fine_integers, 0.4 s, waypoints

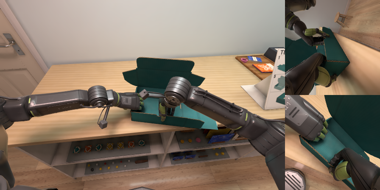R 432 -8 903, -28 -6 -96, 94 19 -28, 0, tips 16 40 122, 22 54 124, 5 53 124, -12 50 121, -27 53 110. L 485 136 881, 54 0 -84, -12 99 -7, 13, tips 14 -34 123, 21 -62 125, 4 -63 125, -13 -64 122, -28 -64 109. Base. Head 12 46. Camera 101 17 1382, 68 14 -72, 20 -98 0
43172,-843,90310,-18637,-22763,3333,0,1603,3991,12219,2166,5391,12447,459,5264,12368,-1241,4953,12072,-2726,5292,10954,48496,13647,88111,-1743,25630,-453,1331,1430,-3422,12318,2105,-6238,12510,416,-6268,12548,-1297,-6359,12156,-2821,-6374,10949,0,0,0,2010,8008

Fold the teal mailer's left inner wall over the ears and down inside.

43074,-831,90040,-18583,-22746,3401,0,1699,6488,11019,2023,3962,11813,435,4753,12163,-1175,4805,12000,-2716,5344,10952,48526,13638,88215,-1748,25625,-452,3068,1525,-2507,12400,2110,-7100,12494,417,-6931,12537,-1297,-6747,12156,-2724,-7023,10961,1,-2,2,1999,8003
